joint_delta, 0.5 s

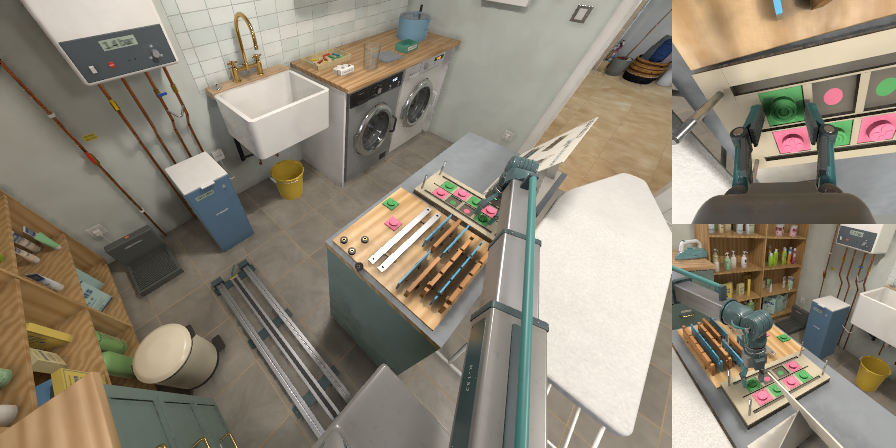R joints -19 90 182 191 0 -90 30, 838 274 890, 0 0 -100, 20 98 0, 50. Torso joints 630. Base. Camera 7 225 1613, 42 45 -79, 73 -68 0

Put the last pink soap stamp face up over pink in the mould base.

R441528480480500472557500
